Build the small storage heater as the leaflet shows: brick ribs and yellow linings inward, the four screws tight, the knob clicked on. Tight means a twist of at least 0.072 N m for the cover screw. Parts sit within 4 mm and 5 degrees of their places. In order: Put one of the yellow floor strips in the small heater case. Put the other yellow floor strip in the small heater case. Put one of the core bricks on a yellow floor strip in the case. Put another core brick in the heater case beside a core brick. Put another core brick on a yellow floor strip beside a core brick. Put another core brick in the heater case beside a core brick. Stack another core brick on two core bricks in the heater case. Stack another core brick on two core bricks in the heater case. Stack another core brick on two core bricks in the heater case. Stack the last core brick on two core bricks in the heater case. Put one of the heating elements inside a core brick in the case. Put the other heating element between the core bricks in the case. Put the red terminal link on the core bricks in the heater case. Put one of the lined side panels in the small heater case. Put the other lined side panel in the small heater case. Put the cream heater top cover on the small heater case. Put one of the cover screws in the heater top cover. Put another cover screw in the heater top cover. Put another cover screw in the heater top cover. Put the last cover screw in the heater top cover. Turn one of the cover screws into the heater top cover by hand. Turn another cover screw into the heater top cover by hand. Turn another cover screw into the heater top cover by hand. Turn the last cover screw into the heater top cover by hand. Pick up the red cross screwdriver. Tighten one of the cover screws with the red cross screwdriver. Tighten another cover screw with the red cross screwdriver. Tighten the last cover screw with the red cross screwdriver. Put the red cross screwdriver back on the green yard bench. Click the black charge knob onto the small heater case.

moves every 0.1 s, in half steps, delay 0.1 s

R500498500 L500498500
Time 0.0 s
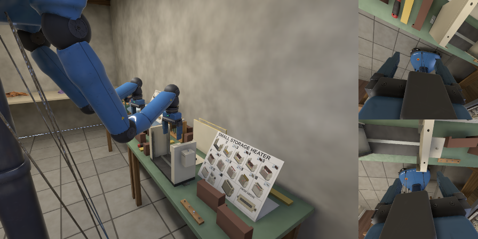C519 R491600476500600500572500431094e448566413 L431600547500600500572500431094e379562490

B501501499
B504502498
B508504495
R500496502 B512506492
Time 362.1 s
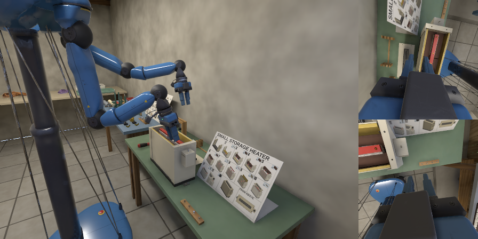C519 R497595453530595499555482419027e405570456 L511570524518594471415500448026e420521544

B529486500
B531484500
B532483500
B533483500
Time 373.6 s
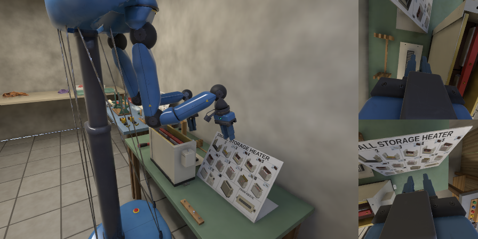C519 R562595459530595499555482419027e471570462 L523617533518593468415499448023e432566553

L505590548
L495590548502498500512
L485590548
L481586549502498500513
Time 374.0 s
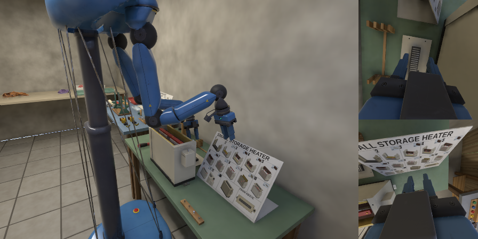C519 R562595459530595499555482419027e471570462 L524639543518593468415498448056e436565556

L473584550504498499500
L466580547504498499505
L468560535504498499500
L476536523504498501500
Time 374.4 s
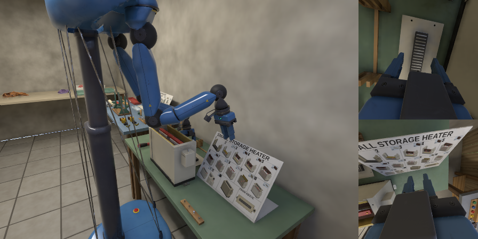C519 R562595459530595499555482419027e471570462 L518658554518594470415499447074e439564560

L486516511
hold
L500496500
hold
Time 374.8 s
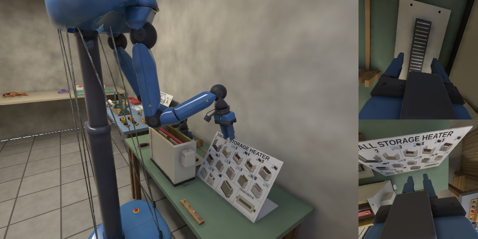C519 R562595459530595499555482419027e471570462 L515664557518594472416500446074e439563561

hold
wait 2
L500504500
L502514502498502498500
L502524502
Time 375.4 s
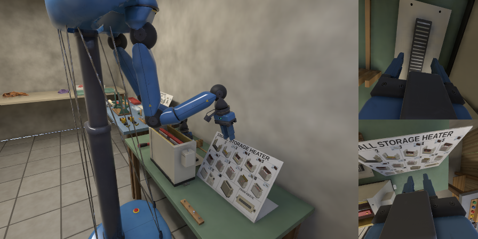C519 R562595459530595499555482419027e471570462 L515665557518594472416500446074e440563561

L500528502
L500520502
L500510500
hold
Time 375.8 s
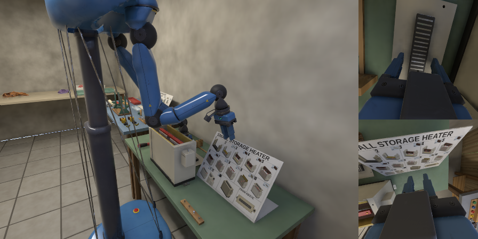C519 R562595459530595499555482419027e471570462 L516671557518594470415500447074e450558563

hold
hold
L500496500500500500460
L500496500500500500460
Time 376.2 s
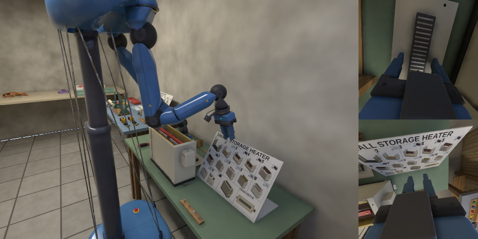C519 R562595459530595499555482419027e471570462 L516672557518594471415500447074e452557564

L502494500500500500460
L500496500
hold
L500494500500500500460
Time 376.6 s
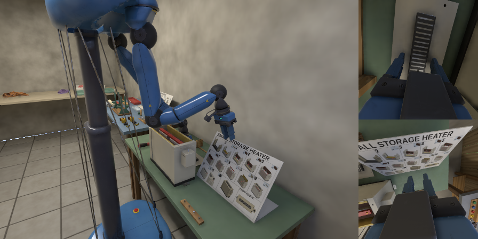C519 R562595459530595499555482419027e471570462 L516672557518594471415500447063e453556564

L498494500500500500460
L500494500500500500490
L500494500500500500490
L502488500500500500490
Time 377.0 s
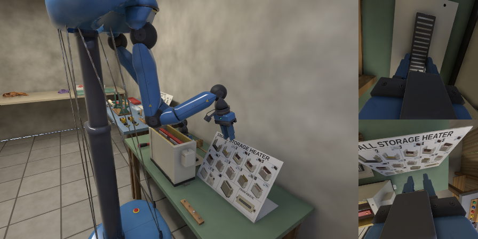C519 R562595459530595499555482419027e471570462 L515672557518594470415500447044e452557564

L502478500
L500464502
L498454500
L498454500
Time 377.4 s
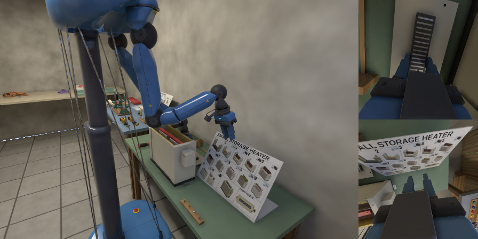C519 R562595459530595499555482419027e471570462 L516668557518594470415499447044e445561562

L500462500
L500476500
hold
hold
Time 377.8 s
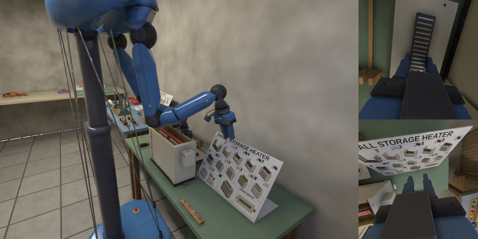C519 R562595459530595499555482419027e471570462 L515662557518594470415500447044e438564561

hold
L510476498
L519454494500504498500
L526428489498508498500
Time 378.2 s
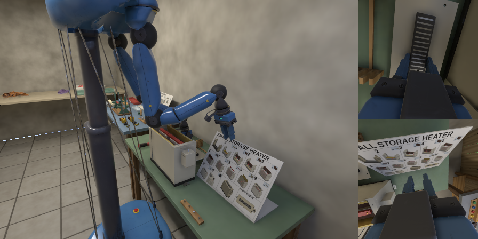C519 R562595459530595498555482419027e471570462 L516660557518594470415500447044e438564561

L530408484498510498500
L528398485497510496500
L521394484497510496500
L511392484500512498500
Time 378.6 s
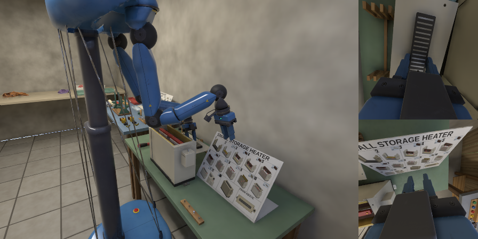C519 R562595459530595499555482419027e471570462 L522643554518593468412501453044e436565560

L505390485500512498500
L495392483500510498500
L487394476502508500500
L483402463
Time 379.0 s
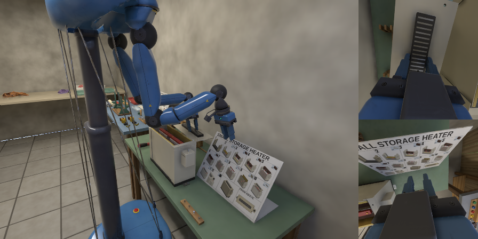C519 R562595459530595499555482419027e471570462 L524620551517593466408502460044e434565558

L482416447502496502500
L483446424500486502500
L489478410498480502500
L492494426496482503500
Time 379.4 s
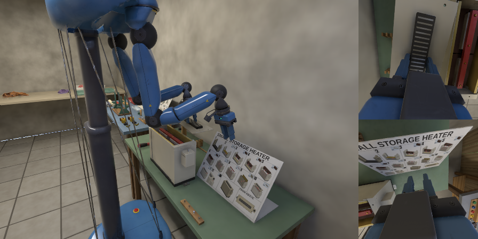C519 R562595459530595498555482419027e471570462 L520604539517593468410502456044e432566555

L494496450496488501500
L498494478498494500500
L499494496
hold
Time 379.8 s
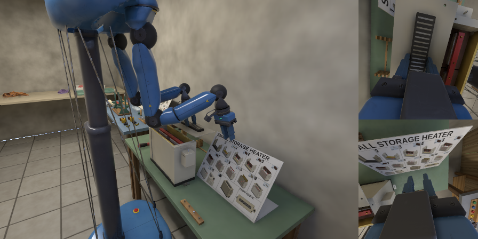C519 R562595459530595499555482419027e471570462 L519604527520593469415500447044e429567552

hold
hold
hold
hold
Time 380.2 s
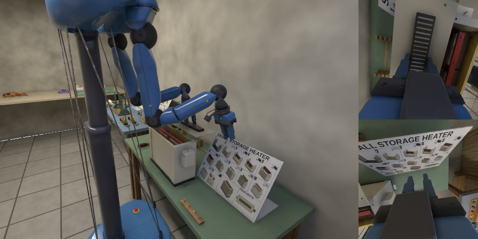C519 R562595459530595498555482419027e471570462 L519604527519593468415500447044e430567552

L482492489
L461494477
L440496465
L428494455
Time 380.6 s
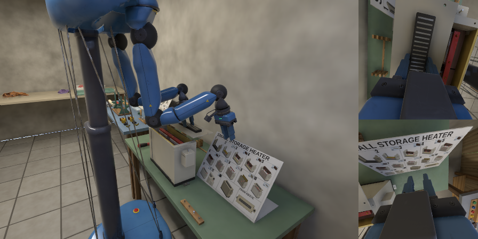C519 R562595459530595498555482419027e471570462 L513604524520593469415500447044e426568552

L423494450
L425496451
L430500456500500502500
L440504463
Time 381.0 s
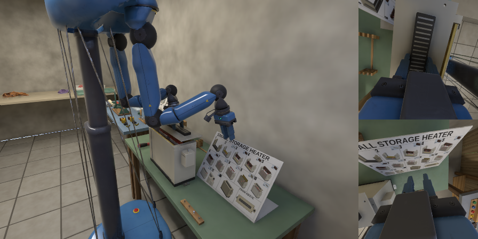C519 R562595459530595499555482419027e471570462 L497605513520593469415500447044e412570552

L463512479
L487518496500500500500
L498512509
L499500516
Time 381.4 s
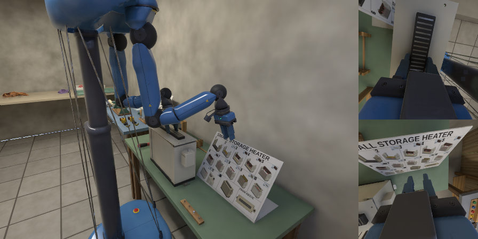C519 R562595459530595499555482419027e471570462 L490609510520593469415500447044e405570554

L498496513502500502500
L501500506505500503500
L503500507
L506494509
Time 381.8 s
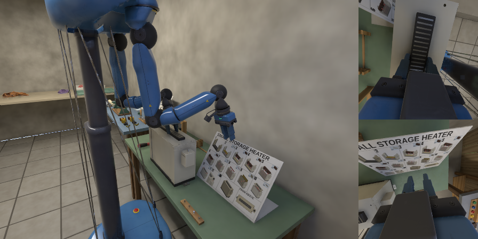C519 R562595458530595499555482419027e471570462 L490610511518594470415500447044e405570554

L503492507
hold
hold
hold
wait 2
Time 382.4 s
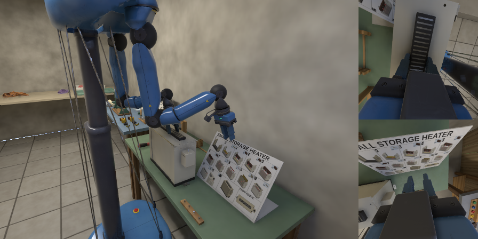C519 R562595458530595499555482419027e471570462 L491610512518594470415499447044e406570554

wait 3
L498494502
L496494499
L493492497
L493492495
L493492493
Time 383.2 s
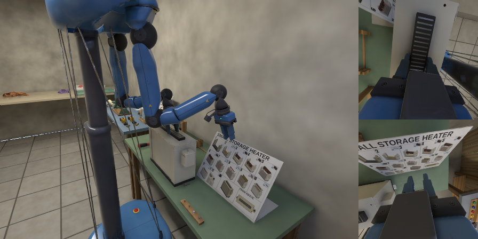C519 R562595459530595499555482419027e471570462 L491610511518594470415500447044e406570554

L495492493
L497492494
hold
hold
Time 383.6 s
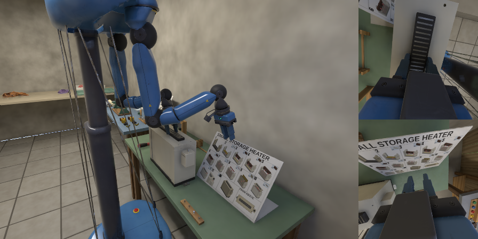C519 R562595459530595499555482419027e471570462 L490610510518594471415500447044e405570554

hold
L500492502
L501492504
hold
hold
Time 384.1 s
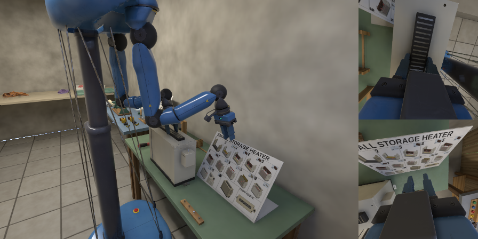C519 R562595459530595499555482419027e471570462 L490610510518594470415500447044e405570554

hold
hold
hold
hold
L498492500
hold
L498494500
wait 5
R507484497499500496500 L500496500500500500524
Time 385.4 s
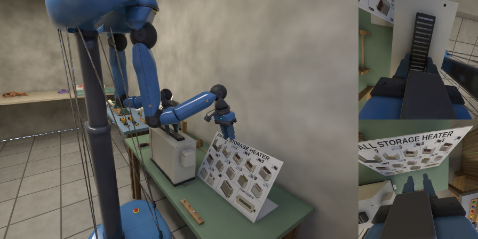C519 R562595459530595499555482419027e471570462 L490610510518594470415500447044e405570554

R519468492500502490500 L500494500
R530446486501504484500 L498480500
R541428482500504478500 L498458500502500500518
R544416477497506474500 L502434500
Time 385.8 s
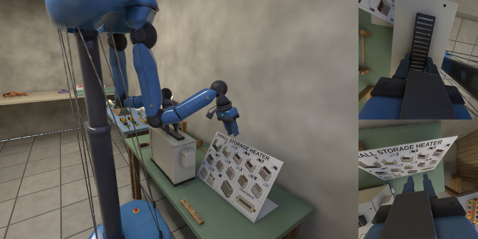C519 R567587456539592498552477418027e473570462 L490608510519594470415500447052e405570554

R542412476497506472500 L502420500502502500486
R540410476498506470500 L502408502502506500500
R534408475499506472500 L501408504504506499472
R530408474497504472500 L499426504504504499500
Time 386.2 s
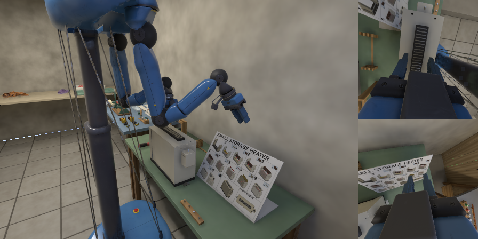C519 R576568451557582494541465416027e479569461 L490590511519594471414502449045e411570552

R524414477497504474500 L498450502502504500500
R515432483498504480500 L498474502
R508456490498504488500
R505476495499502494500
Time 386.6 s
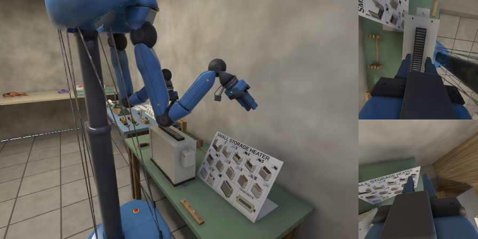C519 R581552447570571491532457416027e484568460 L490582511519594472413503451039e416570550

hold
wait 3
R498496500
hold
hold
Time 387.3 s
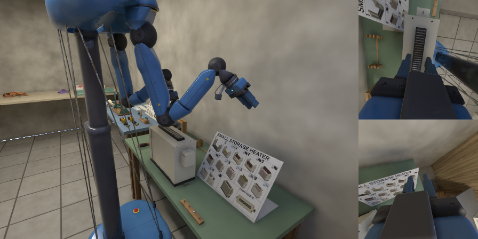C519 R581551446571570490531456416027e485567460 L490582511519594472413503451039e416570550

hold
B499499500
R498496500 B498496500
B496493500
B494489500
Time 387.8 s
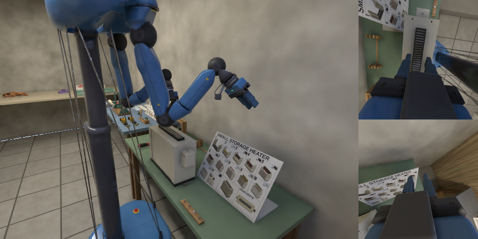C519 R581551446571570490531456416027e485568459 L490582510519594472413503451039e416570549

R501496496 L499494496 B492484500
B490480500
B488477500
B486474500
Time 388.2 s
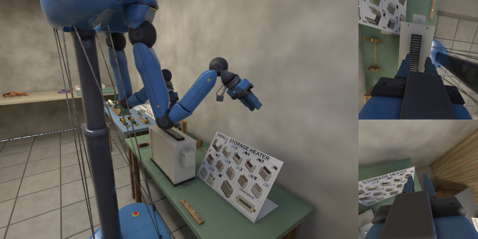C519 R582551437571570490531456416027e486568451 L491582502519594472413503451039e417570542

B485471500
B483469500
B482466500
B481464500
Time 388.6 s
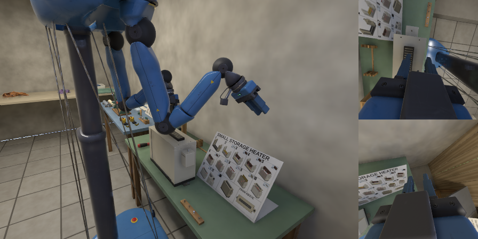C519 R583551422571570490531456416027e487568437 L492582487519594472413503451039e418570528

B480462499
B479460499
B478459500
B478459500
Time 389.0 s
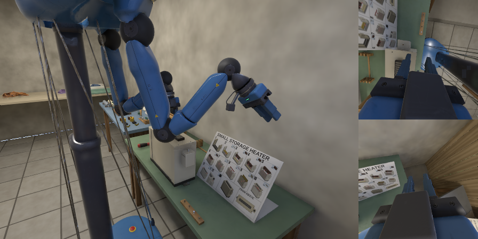C519 R584551402571570490531456416027e488568418 L493582467519594472413503451039e419570509

B478459500
B478458500
B478459500
B479460500
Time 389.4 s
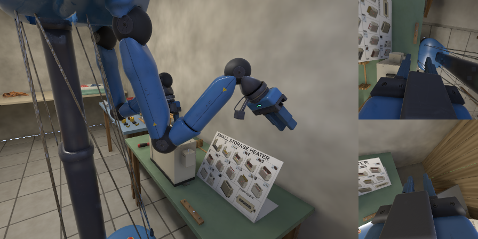C519 R586551381571570490531456416027e490568397 L495582446519594472413503451039e421570488

B480461500
B480462500
B481464500
B482467500
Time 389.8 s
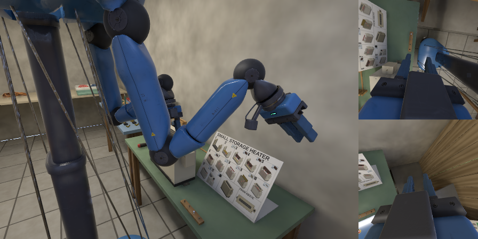C519 R587551361571570490531456416027e491568377 L496582426518594472413503451039e422570468

B484470499
B485473499
B487475500
B489479500
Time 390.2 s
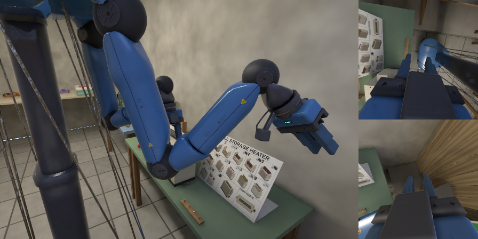C519 R588551346571570490531457415027e492568362 L497582411518594472413503451039e423570453

B491482500
B493486500
B495490500
B497494500
